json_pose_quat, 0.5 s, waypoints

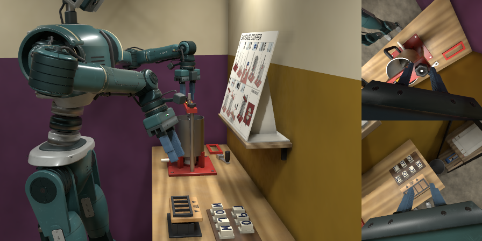R 392 -266 1026, 41 -10 -91, -23 -97 0, 40. L 370 405 1081, 0 -1 -100, 65 76 -1, 42. Base. Camera 504 -1284 1326, -10 98 -20, 100 9 -1
{"right": {"position": [0.392, -0.266, 1.026], "rotation": [0.024, 0.970, -0.114, 0.215], "gripper": 0.040}, "left": {"position": [0.370, 0.405, 1.081], "rotation": [0.001, 0.345, 0.939, -0.006], "gripper": 0.042}, "base": [0.000, 0.000, 0.000]}

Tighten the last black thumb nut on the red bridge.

{"right": {"position": [0.392, -0.266, 1.025], "rotation": [0.027, 0.969, -0.111, 0.219]}, "left": {"rotation": [0.002, 0.347, 0.938, -0.005], "gripper": 0.034}}
